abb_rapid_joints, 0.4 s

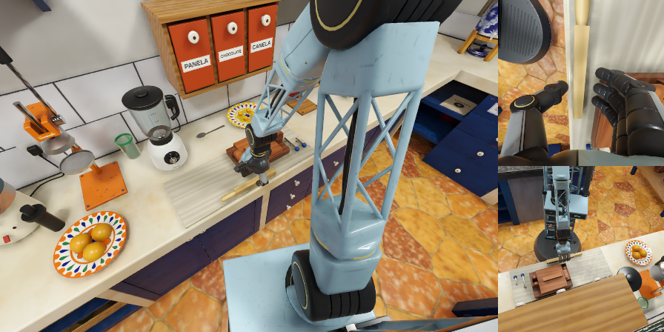R joints 4 19 12 137 -7 19 -8, 517 65 73, 10 4 -99, 92 37 11, 46, tips 0 -35 176, 30 33 178, 0 33 178, -30 33 178. Torso joints 551. Camera 14 189 796, 61 -12 -78, -20 -98 0
MoveAbsJ [3.9,19.1,12.1,136.5,-7.2,18.9,-7.8], vmax, fine, tool0;
g_MoveTo 45.5;
Set_thumb [0.0,-35.5,175.7];
Set_index [30.3,33.5,178.0];
Set_middle [0.0,33.3,177.8];
Set_ring [-30.3,33.5,177.9];
Set_torso [550.5];

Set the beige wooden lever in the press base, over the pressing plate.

MoveAbsJ [2.7,21.2,10.8,136.8,-8.0,16.6,-6.7], vmax, fine, tool0;
g_MoveTo 32.2;
Set_thumb [0.0,-27.5,175.7];
Set_index [30.3,25.3,178.0];
Set_middle [0.0,25.3,177.8];
Set_ring [-30.3,25.4,177.9];
